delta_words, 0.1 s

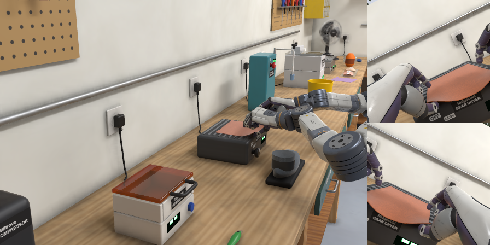R 306 434 1506, -65 76 2, -71 -61 36, 22, tips 15 21 125, 15 72 125, 6 43 74, -10 40 66, -22 39 60. L 239 434 1376, -40 76 52, 71 62 -35, 21, tips 15 -22 125, 15 -72 125, 6 -43 74, -10 -40 66, -22 -39 59. Base. Camera 555, 0 28 96, 100 1 0

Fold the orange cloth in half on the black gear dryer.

R right 0 close 1t500501500i500500501m500500501r500500500l501500500 L right 0 close 1t500499500i500500500m500500501r500500500l500500501
